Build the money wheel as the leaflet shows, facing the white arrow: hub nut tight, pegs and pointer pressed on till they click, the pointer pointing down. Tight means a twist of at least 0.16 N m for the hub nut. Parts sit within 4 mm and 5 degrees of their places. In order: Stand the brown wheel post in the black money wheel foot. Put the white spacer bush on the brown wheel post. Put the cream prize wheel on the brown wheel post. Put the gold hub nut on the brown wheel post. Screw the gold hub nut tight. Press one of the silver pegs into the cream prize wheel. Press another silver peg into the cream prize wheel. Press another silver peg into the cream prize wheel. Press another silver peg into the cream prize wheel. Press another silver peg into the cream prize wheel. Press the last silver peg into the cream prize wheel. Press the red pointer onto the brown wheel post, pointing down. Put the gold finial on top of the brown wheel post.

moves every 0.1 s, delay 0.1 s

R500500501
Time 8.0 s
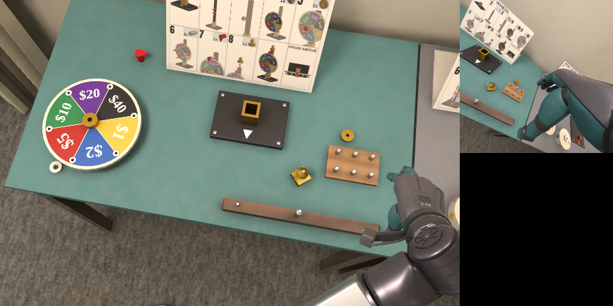C570 R571692294500600500524500597093t515490622i521603619m504605623r487605619l472601598e548653255

R500498501
R500492501e500492500
R500484501e500484500
R500478501e500478500
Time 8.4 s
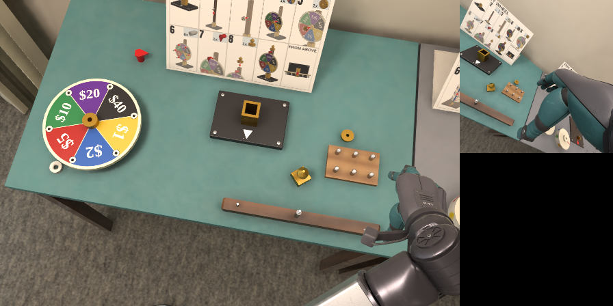C570 R571690294500600501524500597093t515490622i521603619m504605623r487605619l472601598e548651255

R500478501e500478500
R499480501e500480500
R499480501e499480500
R500480501e500479500
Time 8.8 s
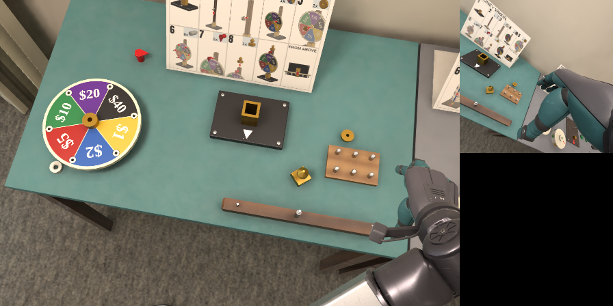C570 R571680294500600501524500597093t515490622i521603619m504605623r487605619l472601598e548642255

R500480501e500480500
R500481501e500481500
R500482502e500481500
R500484502e500483500
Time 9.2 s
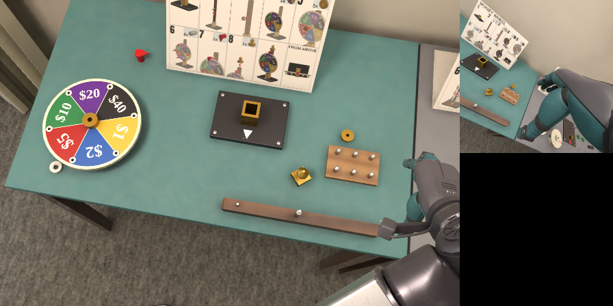C570 R571671293500600501524500597093t515490622i521603619m504605623r487605619l472601598e548633254

R500490501e499488499
hold
hold
hold
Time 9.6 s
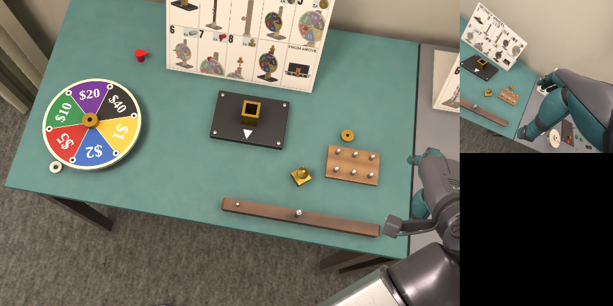C570 R571668294500600501524500597093t515490622i521603619m504605623r487605619l472601598e548628254

hold
hold
R496511503500499500500t500503500i500498501m500497500r500497500l500498501
R491524506t500506500i500495502m500494500r500494500l500496502
R487535507500498500500t500509500i500492502m500491500r500491500l500494503
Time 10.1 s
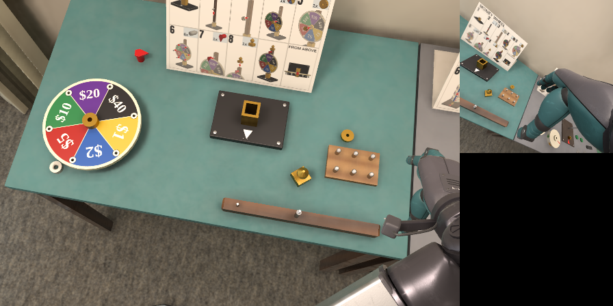C570 R570670294500600501524500597093t515491622i521603619m504604623r487605620l472601599e548630255

R485541507499497500500t500510500i500490503m500490500r500490500l500494503
R484546508t500511500i500491502m500489500r500490500
R484549509500498500500t500511500i500493502m500489500r500490500l501495502
R483548508500498500500t500510500i500492501m500489500r500489500l501494503
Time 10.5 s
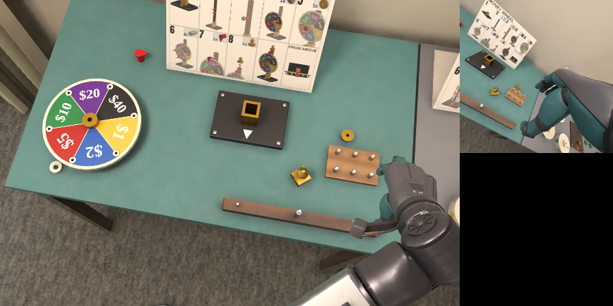C570 R564687297500600500521500598074t515503622i521592622m504592623r488592620l472594602e542646257

R482546508500498500500t500508500i500493500m500495500r500496500l500494502
R482547509t500506500i500496500m500495500r500496500l500493502
R482548510t500503500i500496500r500497500l500494502
R481547509t500498500i500497500
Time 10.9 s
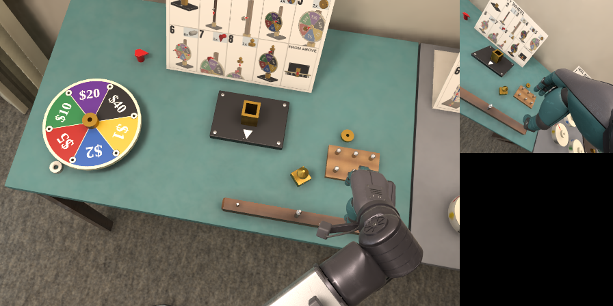C570 R556709300500600500518500598054t515514622i521583623m504583623r488584620l472586605e535664258

R481547507500499500500t500499500l500501500
R480547506m500499500l500499500
R478547506t501510498i500495500m500497499
R481546505t500501500i500499500m500500499
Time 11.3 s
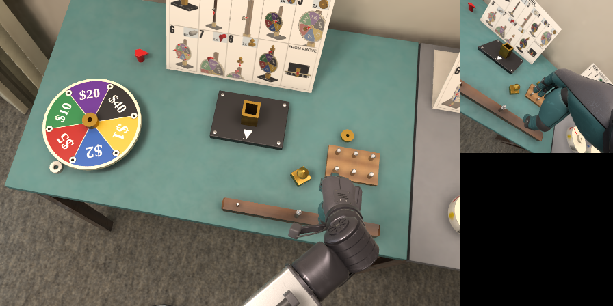C570 R548730303500600500517500599052t515514622i521580623m504580623r488581620l472584606e527682260

R485543505i500501500m500501500l500499500
R489535505
R493526503
R497514502
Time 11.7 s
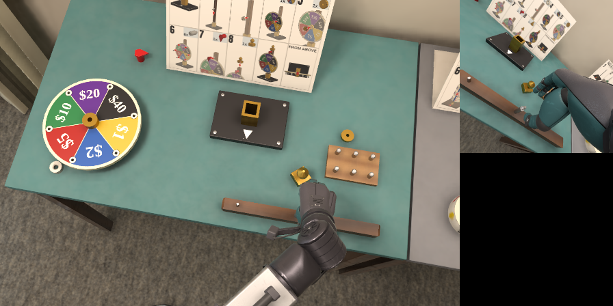C570 R540749305499600500517500599050t515515622i521580623m504580623r488581620l472582606e521698261

Rl500501500
hold
hold
hold
Rl501499500
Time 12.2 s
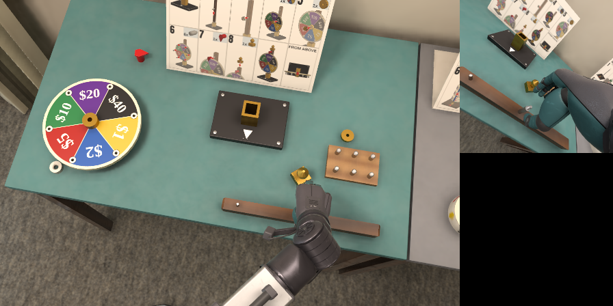C570 R540752305500600500517500599050t515515622i521580623m504580623r488581620l473581606e520700261

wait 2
Rl500498501
hold
Rl499500500
Rl500502500
R501502501
R502511499
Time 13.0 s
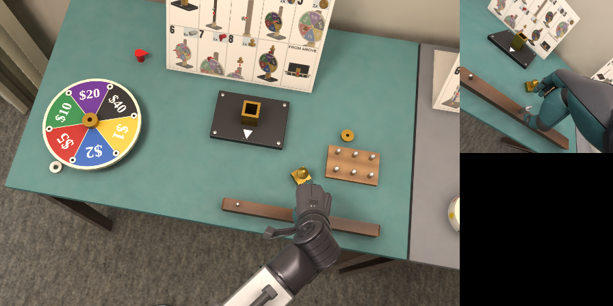C570 R540752305500600500517500599050t515515622i521580623m504580623r488581620l472581607e520700261

R504520496501500500500
R504525496
R503527498t500502500i500498500m500498500r500498500l500498500
R503527500t500505500i500495500m500495500r500495500l500495501
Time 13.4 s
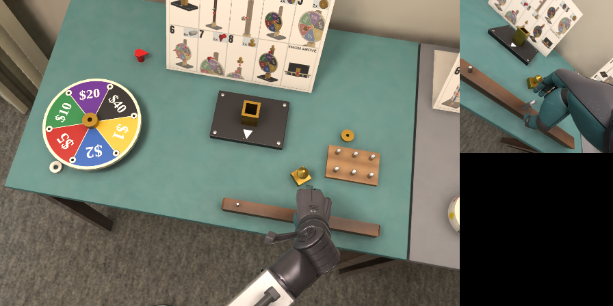C570 R541760304499600501517499599050t515515622i521580623m504580623r488581620l473582606e521707260

R502526501t500508500i500491500m500492500r500492500l500492501
R500523501t500510500i500490500m500490500r500490500l500492501
R499518500i500489500m500489500r500489500l500491501
R499510500t500507500i500494500m500490500r500494500l500492500
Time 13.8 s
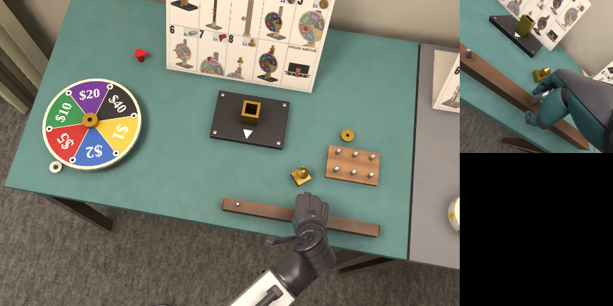C570 R542772304499600501517499599035t515522622i521571623m504572623r488573620l472574608e522716260

Ri500500499m500501500r500494500l500496500
Rt501508497i500496499m500500499r500498499l500496500
Rt502516494i499490498m500497498r500496499l500496500
Rt502522492i499487497m500493498r500495499l500497500
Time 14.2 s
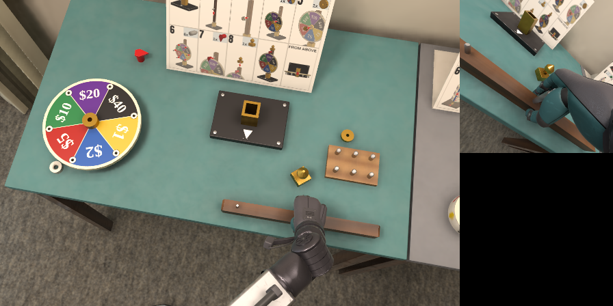C570 R541774304500600501517499599028t515525623i521567623m504568623r487567620l472567608e522718260

Rt502521493m500494498r500496499l500498500
Rt502522492i500487497r500496499l501497500
Rr501495499
Rr501496499l500498500
Rt502522493
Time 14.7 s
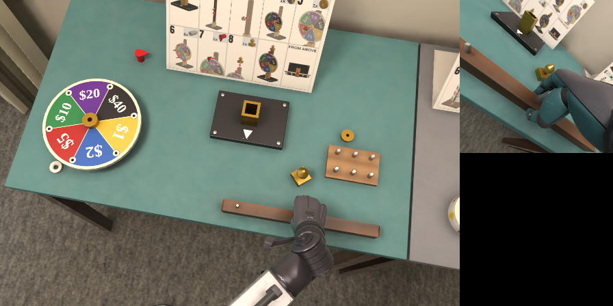C570 R541774304500600501517499599025t515526622i521566623m504567622r487566620l472564608e522718260

R500500501
hold
R500498501
R500489501
R500478501
R499466503502502501500
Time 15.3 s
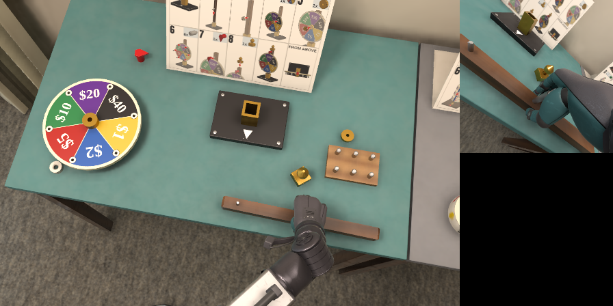C570 R541772304500600501517499599025t516526622i521566623m504566622r488566620l472563608e522717260

R498459505505504503500
R497462509508506505500
R496470513511508506500
R494475515512510507500
